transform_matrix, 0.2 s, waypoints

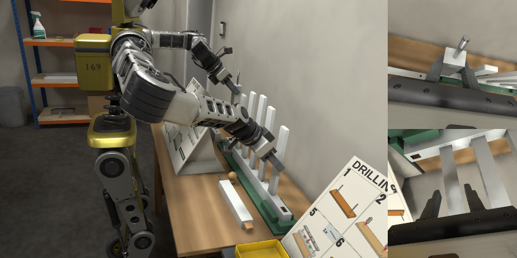R 453 -381 170, 71 1 -71, -1 100 0, 48. L 450 -2 276, 71 1 -71, 1 -100 0, 36. Base. Camera 43 -1019 588, 22 88 -41, 98 -21 5
right matrix: -0.708 -0.012 0.706 0.453 -0.007 1.000 0.010 -0.381 -0.706 0.002 -0.708 0.170; gripper: 0.048
left matrix: 0.707 0.011 0.707 0.450 0.010 -1.000 0.005 -0.002 0.707 0.004 -0.707 0.276; gripper: 0.036
base: 0.000 0.000 0.000

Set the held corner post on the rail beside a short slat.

right matrix: -0.707 -0.005 0.707 0.453 -0.004 1.000 0.003 -0.381 -0.707 -0.001 -0.707 0.171
left matrix: 0.707 0.011 0.708 0.449 0.011 -1.000 0.005 -0.001 0.708 0.004 -0.707 0.270; gripper: 0.026
